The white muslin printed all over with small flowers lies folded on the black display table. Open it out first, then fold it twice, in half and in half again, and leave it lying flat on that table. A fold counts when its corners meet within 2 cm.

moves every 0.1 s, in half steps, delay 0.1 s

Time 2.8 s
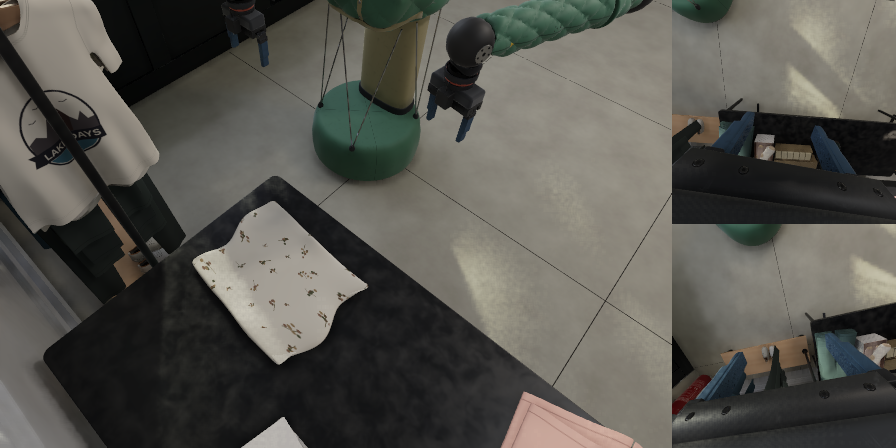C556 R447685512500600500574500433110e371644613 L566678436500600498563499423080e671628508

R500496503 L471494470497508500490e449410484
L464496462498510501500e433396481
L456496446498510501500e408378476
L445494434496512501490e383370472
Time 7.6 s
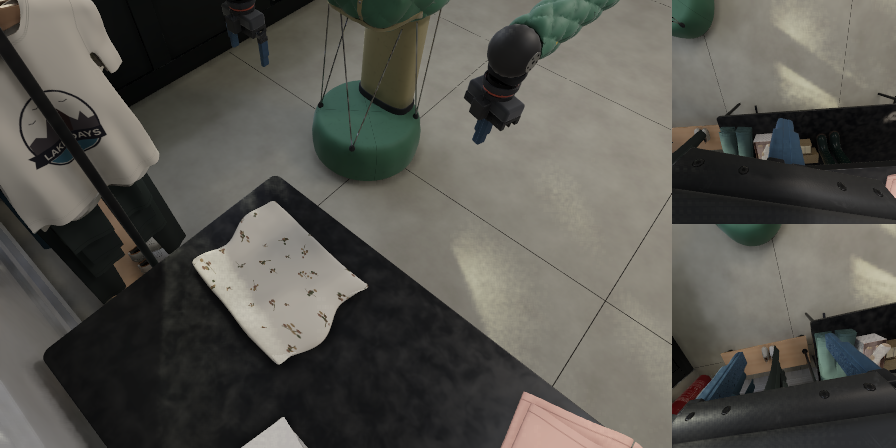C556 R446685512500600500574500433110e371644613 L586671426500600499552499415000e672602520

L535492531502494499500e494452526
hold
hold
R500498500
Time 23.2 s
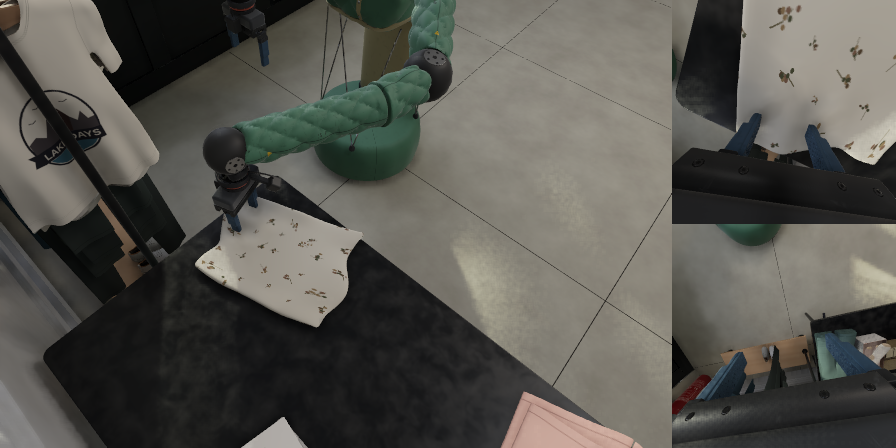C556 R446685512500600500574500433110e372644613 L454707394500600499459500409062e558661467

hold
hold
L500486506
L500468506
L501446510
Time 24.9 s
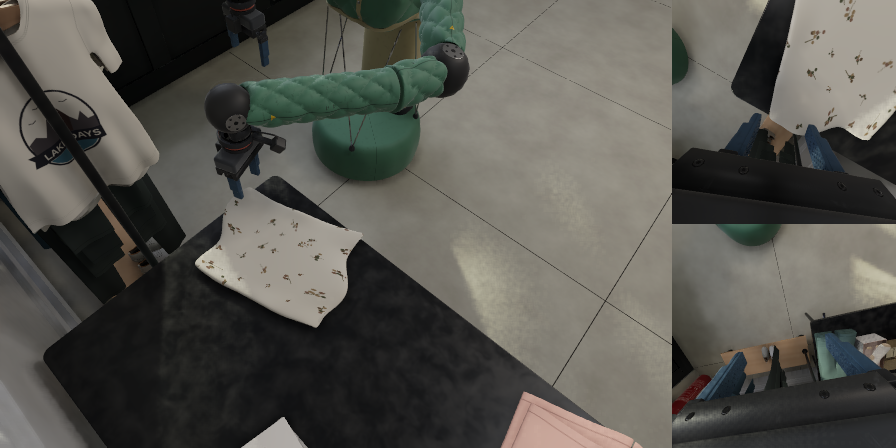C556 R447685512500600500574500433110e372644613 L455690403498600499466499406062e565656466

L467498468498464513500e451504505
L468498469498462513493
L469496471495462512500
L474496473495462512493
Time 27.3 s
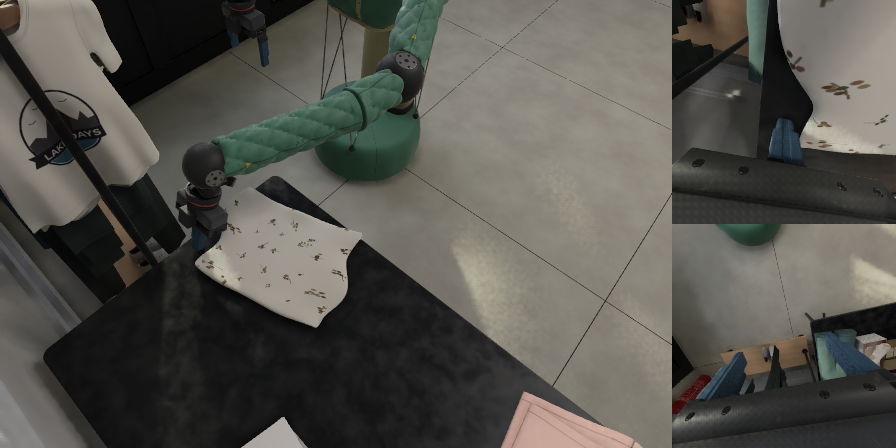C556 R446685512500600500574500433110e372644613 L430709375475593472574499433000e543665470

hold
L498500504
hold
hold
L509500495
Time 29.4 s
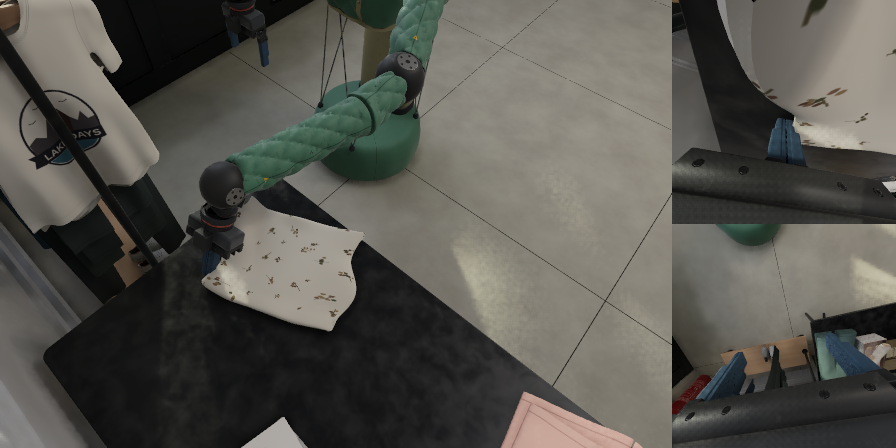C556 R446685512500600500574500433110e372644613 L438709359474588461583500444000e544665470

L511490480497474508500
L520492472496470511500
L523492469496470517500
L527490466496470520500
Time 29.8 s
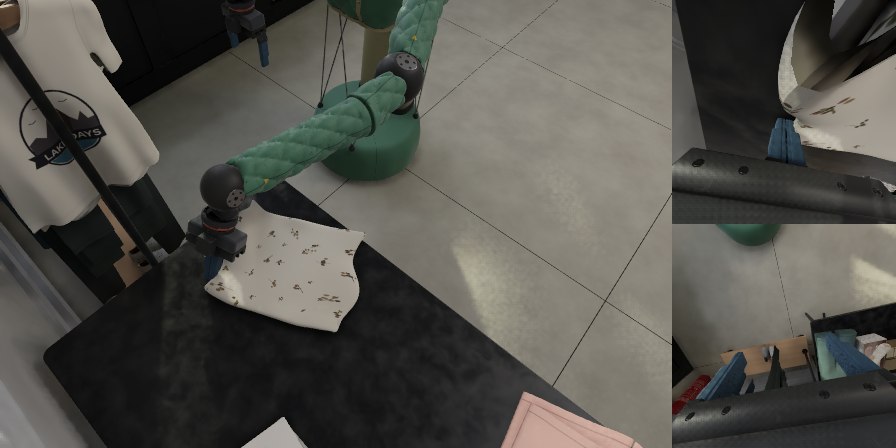C556 R446685512500600500574500433110e372644613 L441708354476586455592505461000e544666470

L527492466496470520500
L526492469497470521500
R500498503 L528492471497472521500
L531492468496472522500
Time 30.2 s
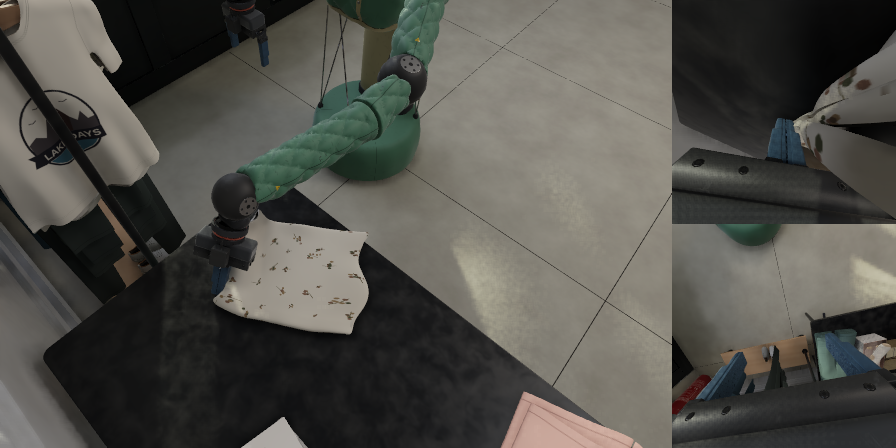C556 R446685512500600500574500433110e372644613 L446708346474582448596518480000e547667469

L530492471496472522500
L532494472498472523500
L535492473498472523500e487502506
L534492476498474523500e487504503
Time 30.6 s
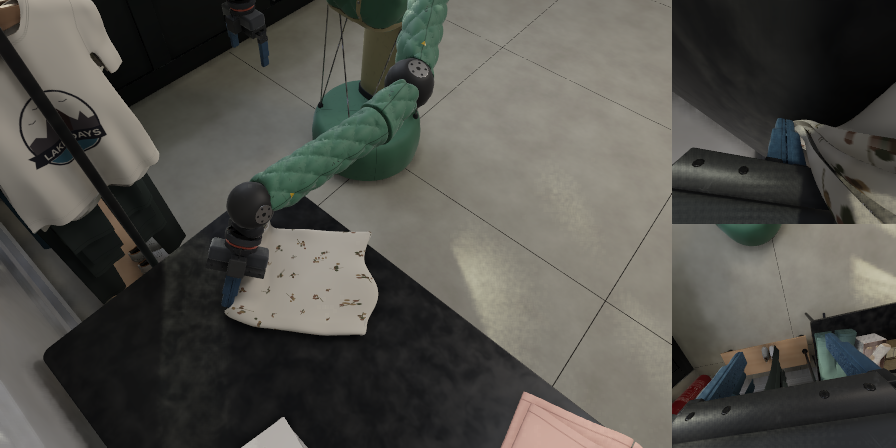C556 R446685512500600500574500433110e372644613 L452707339473577442594533500000e551668469

L534490478499476520500
L529496485500480516500
L516496494499488508500
L506494500
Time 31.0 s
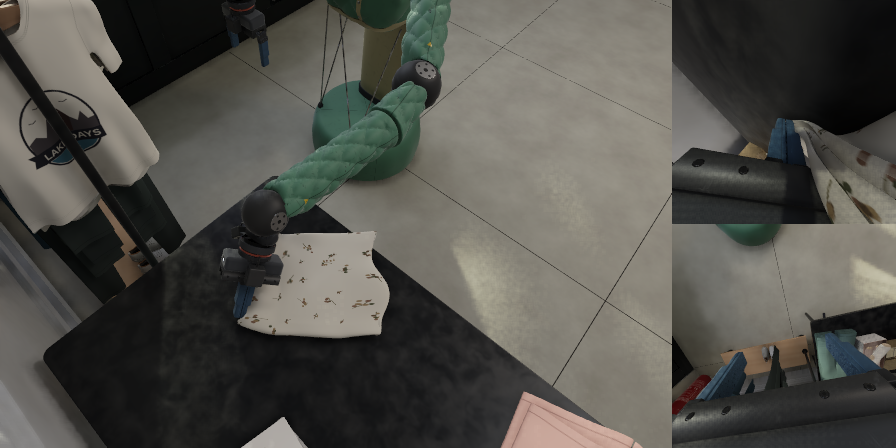C556 R446685512500600500574500433110e372644613 L459707334473573437588544514000e554669468

L500494506500500500500
hold
hold
L501494504
L500488506
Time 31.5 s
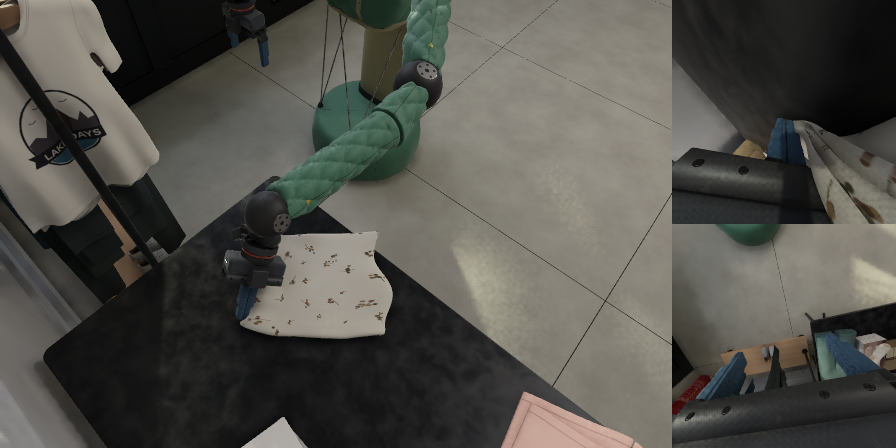C556 R446685512500600500574500433110e372644613 L459707334473573437588545515000e554669468

L492474509
L489454512
L492436512
L503422513
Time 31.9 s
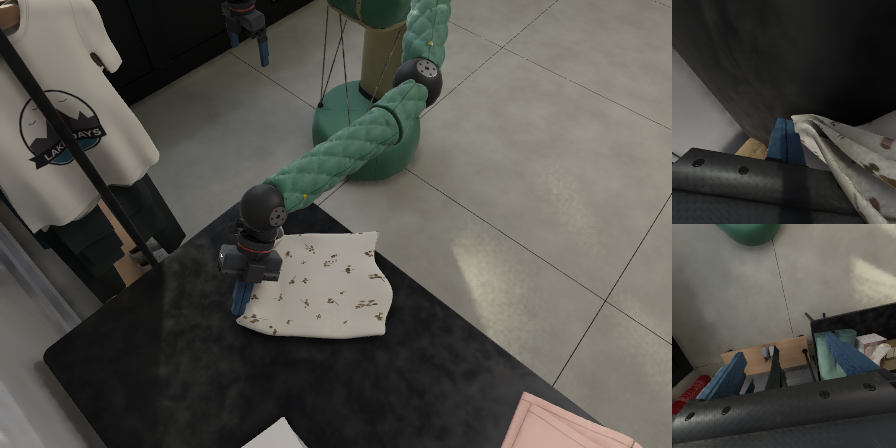C556 R446685512500600500574500433110e372644613 L457700335473573437588545515000e554666468

L514408519
L519408525500504497500e506466498
L521432527503512492500e500472500
L518458524505520485500e483480502
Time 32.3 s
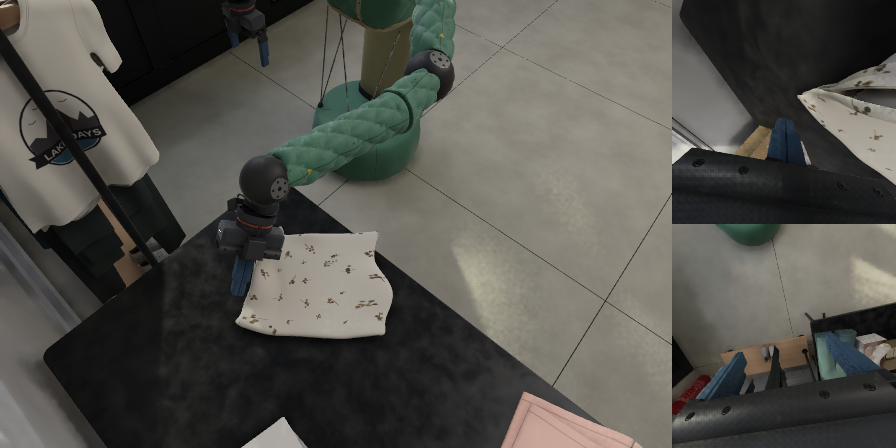C556 R447685512500600500574500433110e372644613 L461684339473574438590542512000e561659466

L518476521506526479500e476486503
L521482519506530476500e473486502
L523482517507530478500
L526482517507530478500
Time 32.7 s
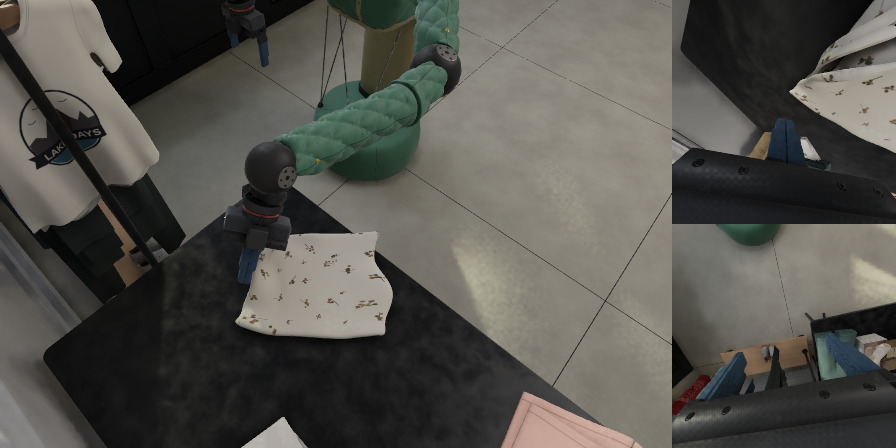C556 R446685512500600500574500433110e372644613 L464680342473581447596528495000e562656466

L529484518507530478500
L529486518507530478500
L530486519506530476500
L531488518506530476500
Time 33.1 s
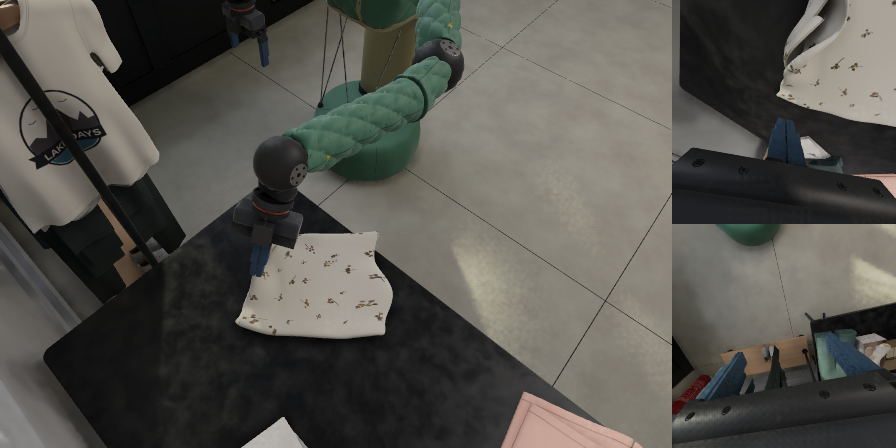C556 R446685512500600500574500433110e372644613 L470678345477587457596513475000e563653466

L534490518506530476500
L533492519507530478500
L533492519507530478500
L530492519507530478509
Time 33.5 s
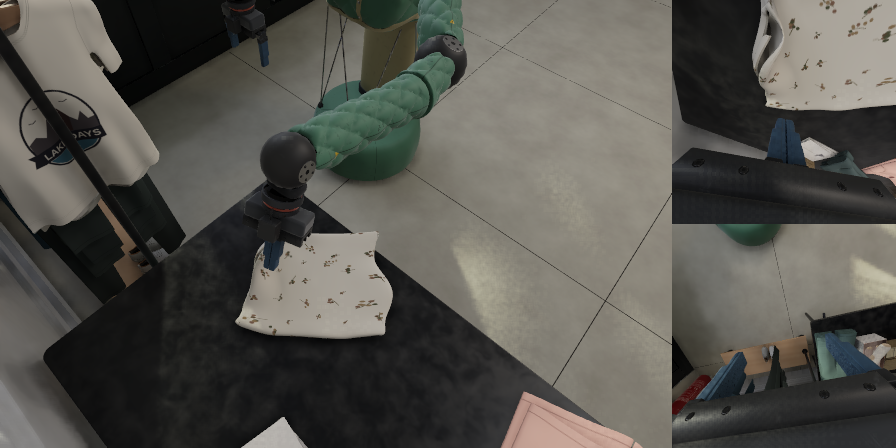C556 R446685512500600500574500433110e372644613 L477677348482592465589500455000e564651466

L528494520507530481500
L530498522510534484515
L531500521509534487500e477492504
L530498522509534489510
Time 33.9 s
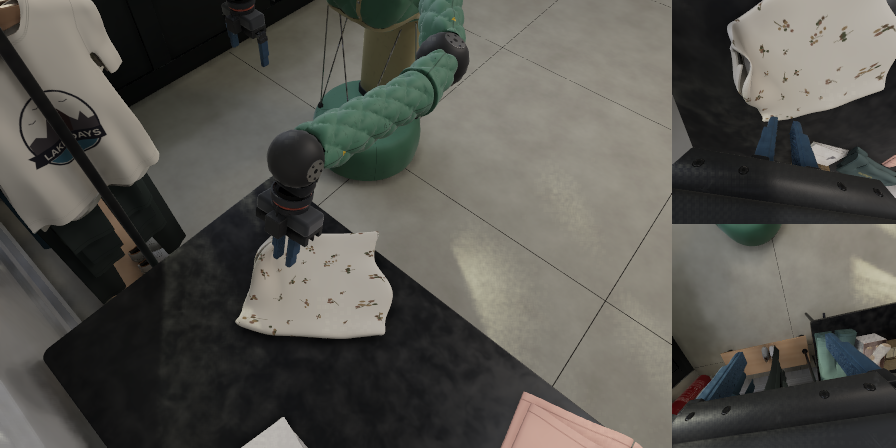C556 R446685512500600500574500433110e372644613 L483678351487596474576493435019e565649466

L530496522509536489500
L531498523511536488510
L528500523511536488500
L529500525511534488511
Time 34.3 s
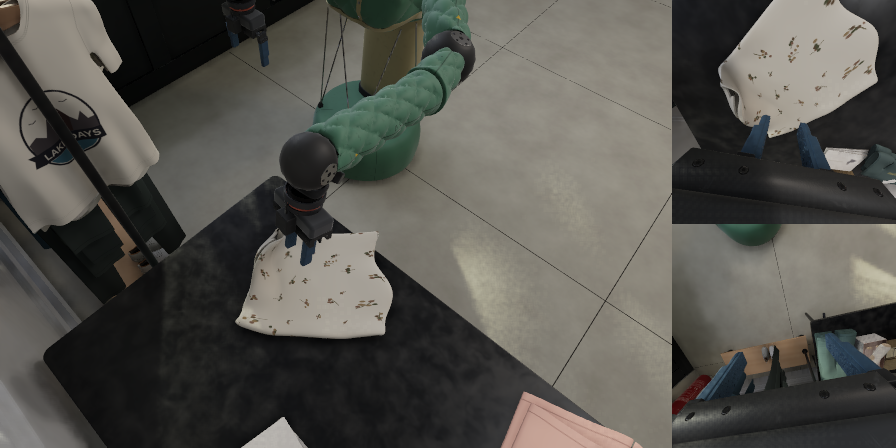C556 R446685512500600500574500433110e372644613 L489678355489598484557493418039e568648466

L531502523509536489500
L531502523509536489510
L534504524511534488500
L531506523511534488510
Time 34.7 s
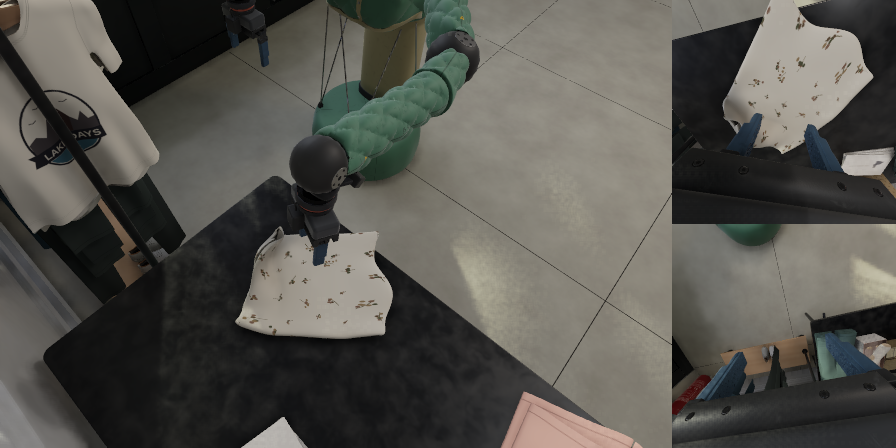C556 R446685512500600500574500433110e372644613 L495679359494600493534496406060e570649466

L532508525511536488500
L527506522508530491500
L515502514505518493500
L504498507
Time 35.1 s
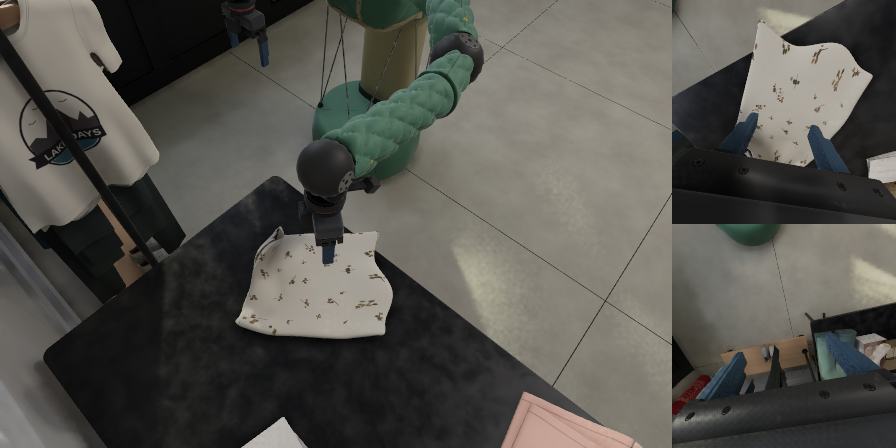C556 R446685512500600500574500433110e372644613 L501681362500600500514500401070e572649466

L497496505500500500500
hold
L501496504
L495500510500504500495
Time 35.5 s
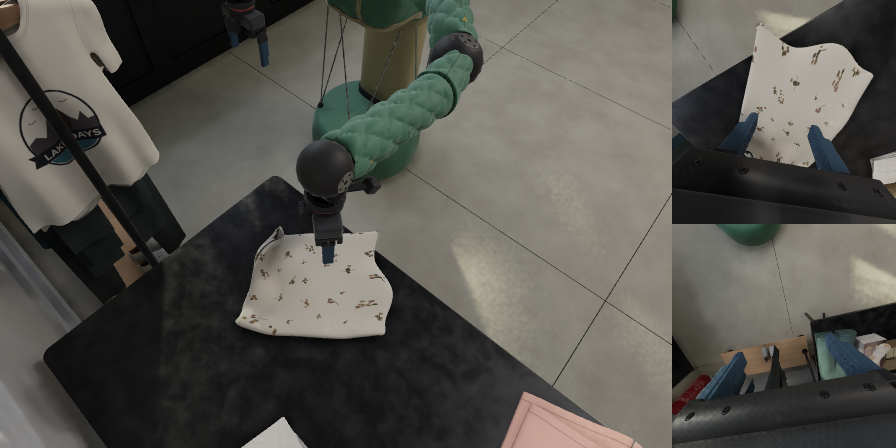C556 R446685512500600500574500433110e372644613 L500681362500600500514500401070e572649466

L479512518500518500500e467506502
L464522523500530500494
L460528524499534498500
L459534523500532500500
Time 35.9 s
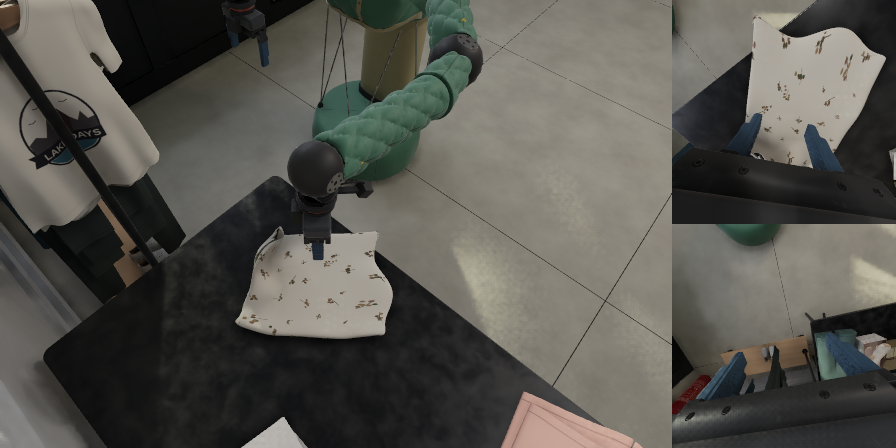C556 R446685512500600500574500433110e372644613 L494686366500600500497500400060e571651466

L459542520500526500500
L455544515500518500500
L449540515500510500500
L448528513500504500497
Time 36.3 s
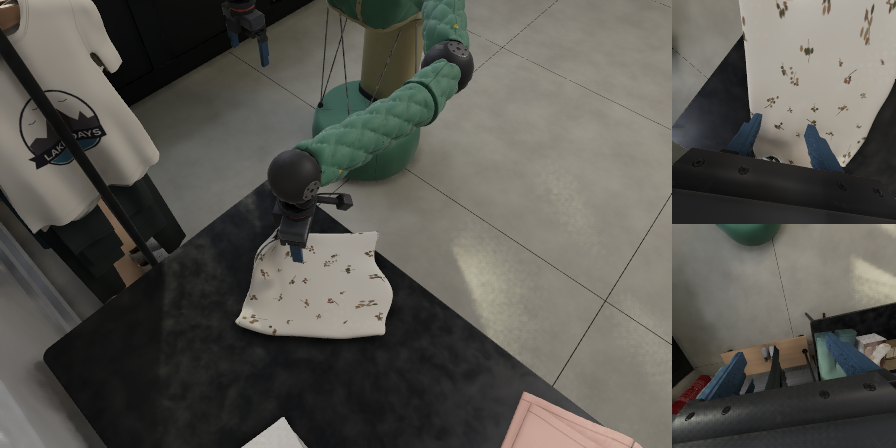C556 R446685512500600500574500433110e372644613 L485695368501600500483500401060e566655466

L451512513
L455504512
L458504513
L459506511
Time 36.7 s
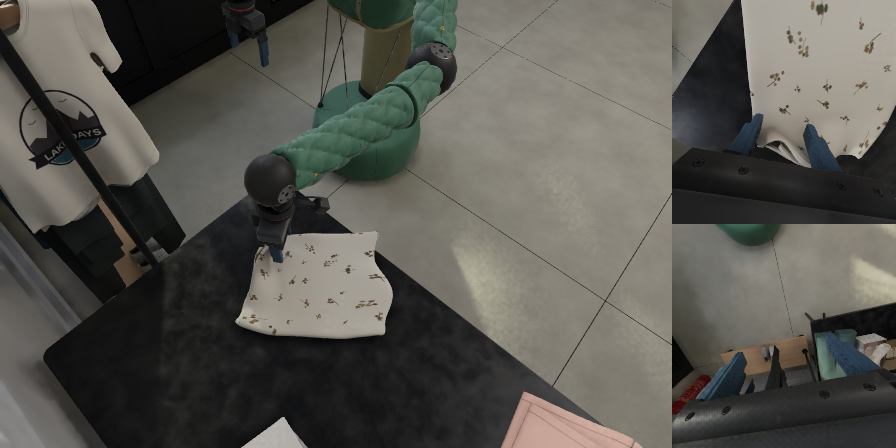C556 R446685512500600500574500433110e372644613 L476698370500600500483500402057e558656467

L459510511
L461514510
L462520511
L465524512
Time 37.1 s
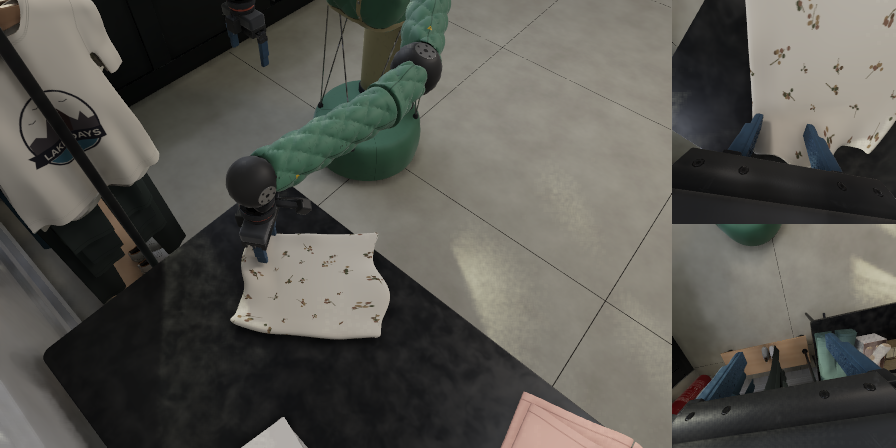C556 R446685512500600500574500433110e372644613 L467702371501600500483500402057e550657468

L471526512e435510517
L477524510e438506517
L477516510
L479506510
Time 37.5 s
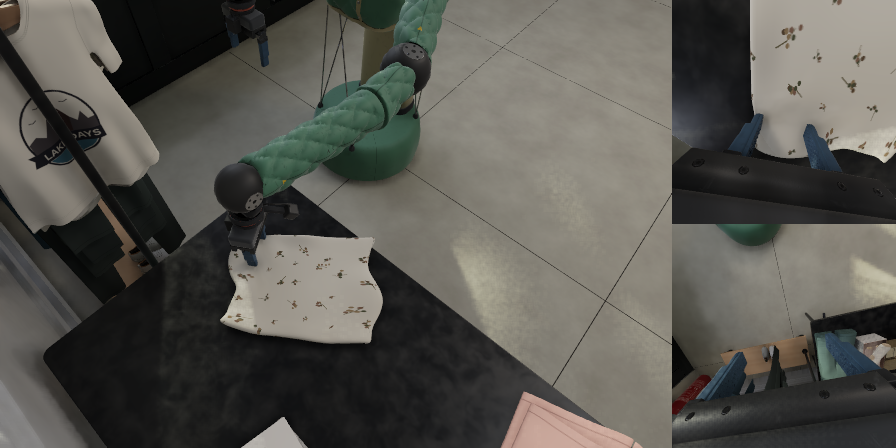C556 R446685512500600500574500433110e372644613 L462707372501600500483500402057e545658469

hold
L498504507
hold
hold
hold
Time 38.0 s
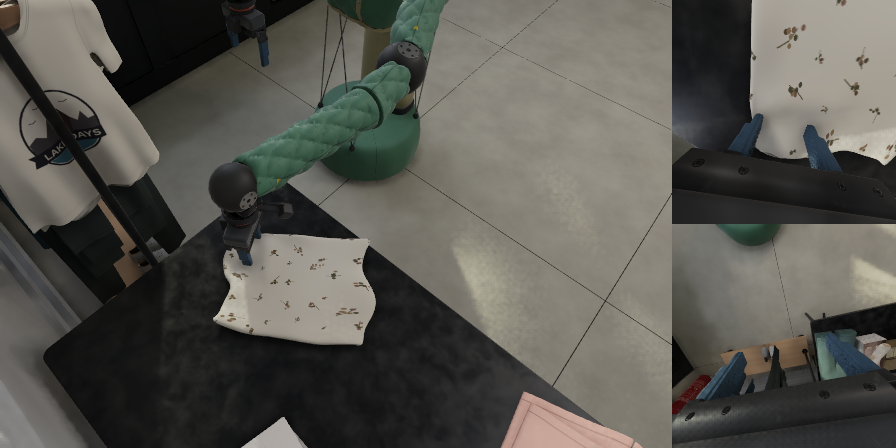C556 R446685512500600500574500433110e372644613 L460707373500600499483499401057e543659470

L500484506
L501464507
L501442513
L500430524
L495430552
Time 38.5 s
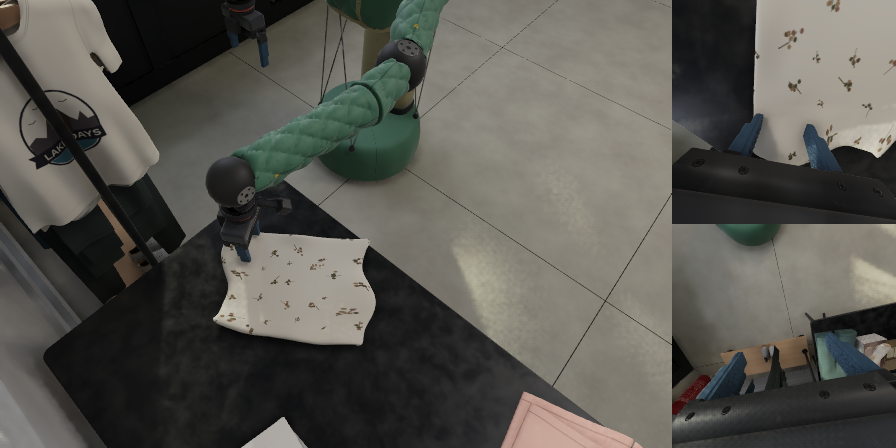C556 R446685512500600500574500433110e372644613 L460700374501600500483500402057e544655469

L490440580
L489460600e547506491
L487476604
L492488573
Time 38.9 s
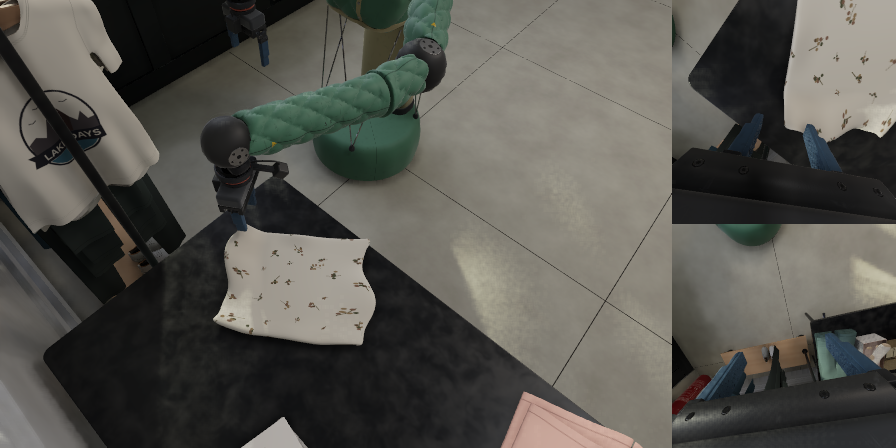C556 R446685512500600500574500433110e372644613 L458690390500600499483499402057e559654467

hold
L498498507
hold
hold
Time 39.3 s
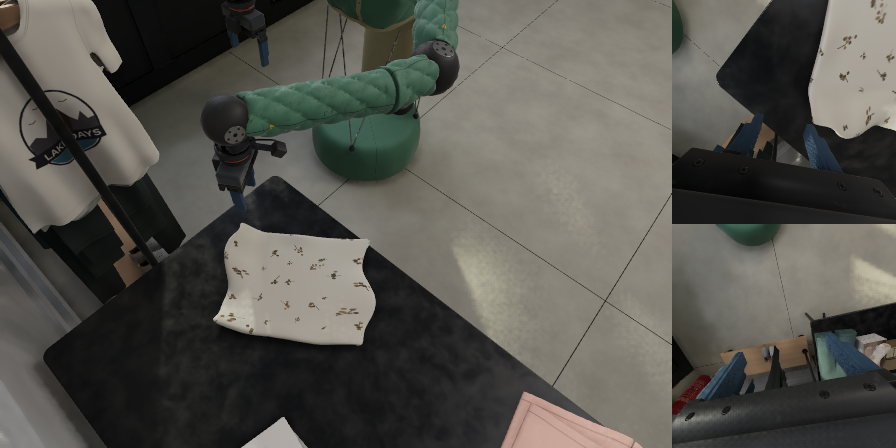C556 R446685512500600500574500433110e372644613 L457689395501600500483500401057e561655466

L501494504
hold
L501494504
hold
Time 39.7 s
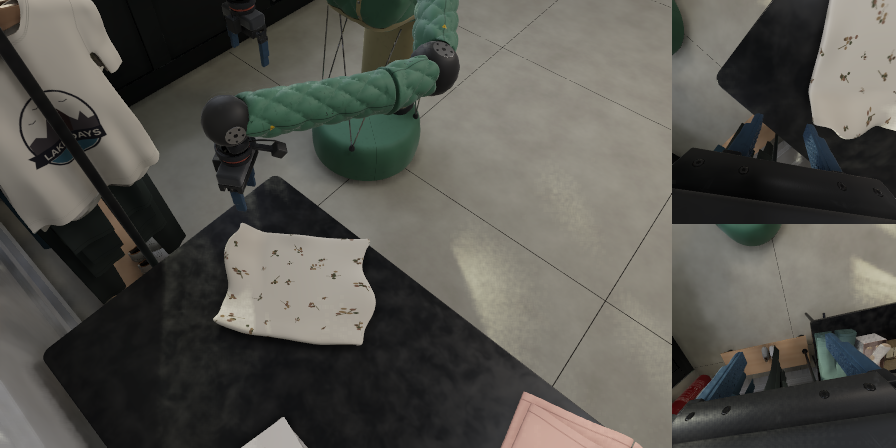C556 R446685512500600500574500433110e372644613 L457689396500600500483500402057e561655466

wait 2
L538496489498498501487
L576496471498496501473
L601500460500494500500
R503496503 L595504466500496500460
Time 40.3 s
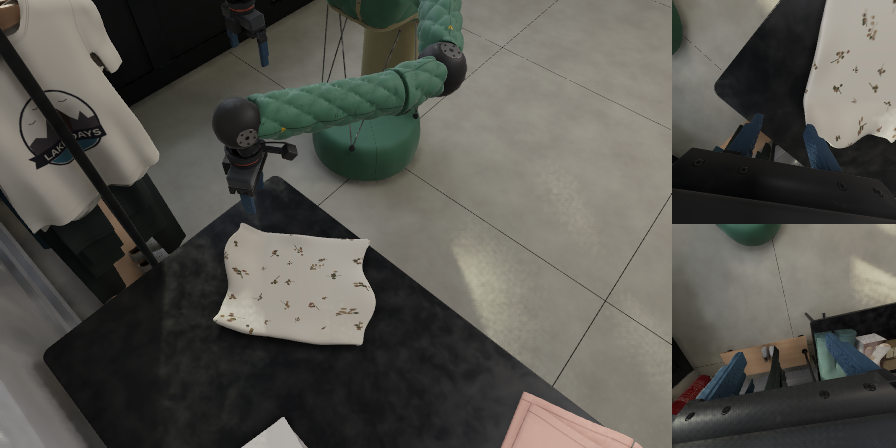C556 R446685512500600500574500433110e372644613 L467689391500600499485499401047e570656466

L594508468500494500478e546508498
L596510470500494500483e550506499
L594516471500494500500
R498498504 L588524474500496500500
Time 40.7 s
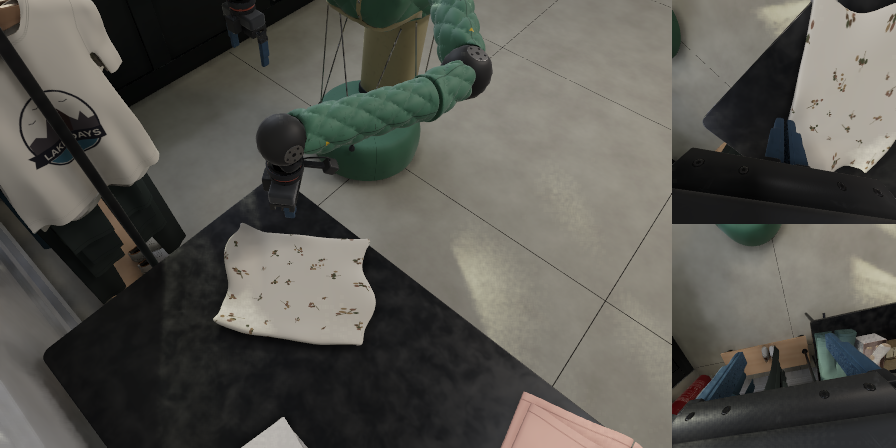C556 R447685512500600500574500433110e372644613 L486692385500600499488499401000e585658466

L577534479
L561544484
L534550494
L513548499
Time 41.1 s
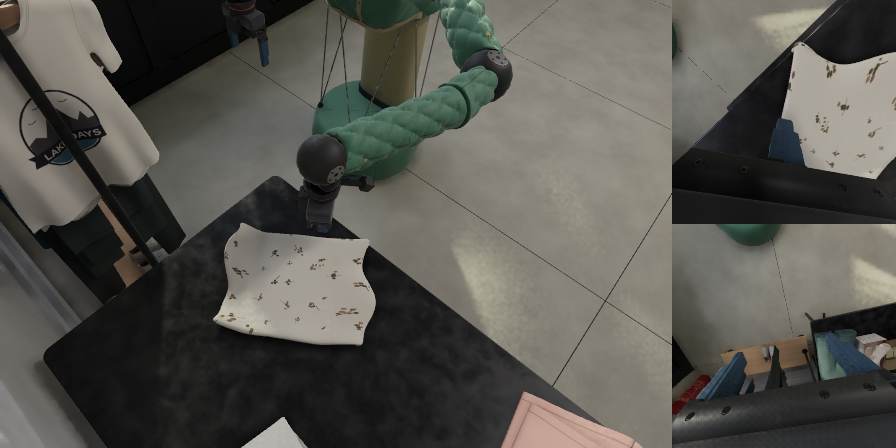C556 R446685512500600500574500433110e372644613 L501700380500600500490500401000e594662466

L503540503
L500528503
R501496502 L500510503
hold
